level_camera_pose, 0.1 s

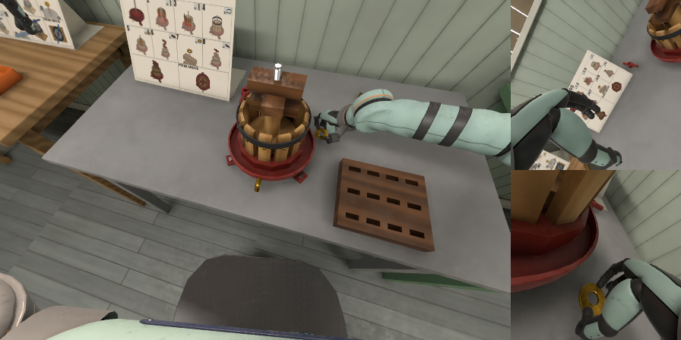R 204 474 376, 0 100 -2, -34 2 94, 21, tips 14 16 91, 14 62 91, 6 38 53. L -359 133 283, -18 98 9, -44 0 -90, 60, tips 12 -3 105, 20 -76 106, 6 -75 106. Base. Camera 500, -1 89 47, 100 2 0
R551618344500600498466502594021t500500500i500500500m500500500 L410533321482598509456500410060t500500500i500500500m500500500 B500500500

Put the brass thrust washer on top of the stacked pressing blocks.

R551612344500600498466502594007t500510497i501490497 L410533321482598509456500410061t500501500
